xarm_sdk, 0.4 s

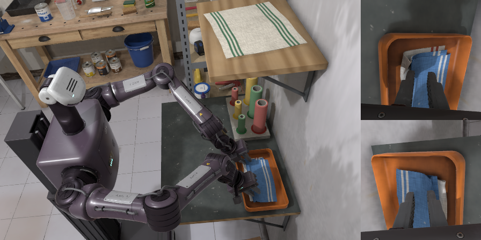R 677 -110 48, 57 0 -82, -82 1 -57, 18. L 676 47 46, 56 0 -83, 83 -2 56, 18. Base. Camera 472 -677 1114, -5 69 -72, 99 -5 -12
right.set_servo_cartesian([677.3, -110.4, 48.1, -145.2, 0.0, -90.4])
right.set_gripper_position(138)
left.set_servo_cartesian([676.3, 47.4, 45.8, 145.6, -0.4, 89.0])
left.set_gripper_position(139)
base.move(0.0, 0.0, 0.0)

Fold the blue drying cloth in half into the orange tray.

right.set_servo_cartesian([662.7, -110.4, 70.4, -147.3, 0.2, -90.3])
right.set_gripper_position(143)
left.set_servo_cartesian([662.2, 47.3, 68.2, 147.3, -0.5, 89.0])
